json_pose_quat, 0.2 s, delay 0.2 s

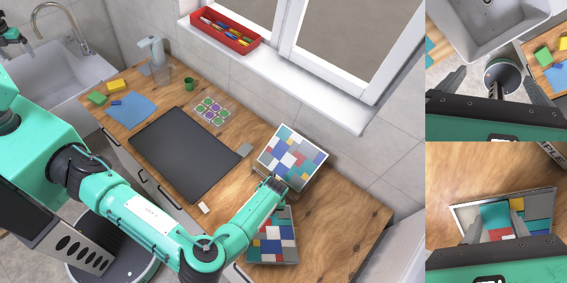R 377 -714 37, 0 0 -100, 51 -86 1, 51. L 348 506 304, 0 0 -100, 59 -80 0, 110. Base. Camera -38 -731 1065, 48 29 -83, 52 -85 0
{"right": {"position": [0.377, -0.714, 0.037], "rotation": [0.002, 0.964, 0.265, 0.001], "gripper": 0.051}, "left": {"position": [0.348, 0.506, 0.304], "rotation": [0.000, -0.950, -0.313, 0.002], "gripper": 0.110}, "base": [0.000, 0.000, 0.000]}

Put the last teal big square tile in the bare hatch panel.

{"right": {"position": [0.377, -0.715, 0.037], "gripper": 0.046}, "left": {"rotation": [-0.001, -0.950, -0.313, 0.002]}}
